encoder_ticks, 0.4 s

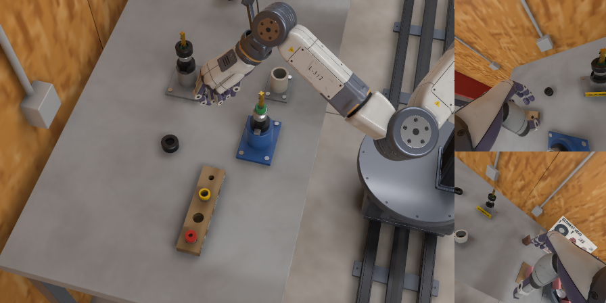R joints 116 16 -89 113 -100 93 -83, 449 37 298, 0 0 -100, 100 0 0, 96, tips 15 -12 123, 21 106 124, 4 106 125, -13 107 122, -28 104 102. L joints 54 62 -34 96 45 -89 48, 596 463 196, 2 0 -100, -85 -52 -1, 38, tips 15 -20 124, 24 -74 125, 6 -74 125, -10 -41 65, -22 -40 59. Torso joints 730. Camera 366 1176 1184, 15 -50 -85, -97 -26 -2
3367,2227,1039,3338,905,3102,1107,96,15,-12,123,21,106,124,4,106,125,-13,107,122,-28,104,102,2662,2750,1660,3142,2564,1030,2599,38,15,-20,124,24,-74,125,6,-74,125,-10,-41,65,-22,-40,59,730

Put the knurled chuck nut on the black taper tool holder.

3367,2228,1039,3339,905,3102,1107,96,15,-12,123,21,106,124,4,106,125,-13,107,122,-28,104,102,2715,2617,1602,2958,2399,1000,2724,47,15,-16,124,24,-78,125,6,-78,125,-10,-40,66,-21,-39,60,730
